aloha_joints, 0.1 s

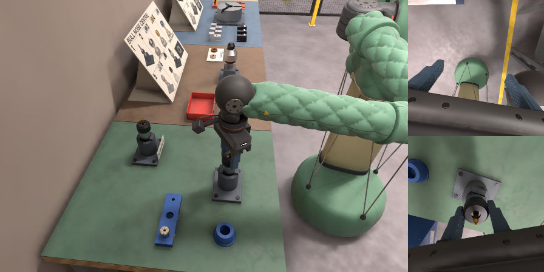R joints 86 -23 79 98 93 100 150, 759 -532 121, 0 0 -100, -71 -71 0, 41. L joints 105 39 -84 116 -73 99 -101, 636 78 278, 0 0 -100, 0 -100 0, 110. Torso joints 615. Camera 1250 -420 677, -68 -26 -69, -35 94 -1
[1.837, 0.677, -1.459, 2.029, -1.267, 1.724, -1.755, 1.00, 1.494, -0.394, 1.378, 1.711, 1.627, 1.743, 2.624, 0.37, 0.615]

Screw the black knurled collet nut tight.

[1.837, 0.678, -1.459, 2.029, -1.267, 1.725, -1.755, 1.00, 1.493, -0.394, 1.378, 1.712, 1.626, 1.742, 2.623, 0.51, 0.615]
